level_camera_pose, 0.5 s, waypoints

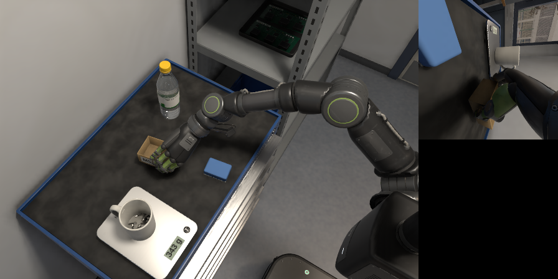R -100 865 481, -60 77 24, -37 0 -93, 62, tips 16 9 113, 24 89 112, 7 86 114, -11 86 111, -28 84 97. Camera 912, 2 85 53, 100 -2 0
R475716370440577524463500407062t500500500i500500500m500500500r500500500l500500500

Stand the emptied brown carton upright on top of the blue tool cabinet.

R475722370440575525463502407050t502523497i500497501m500491500r500498501l500501500
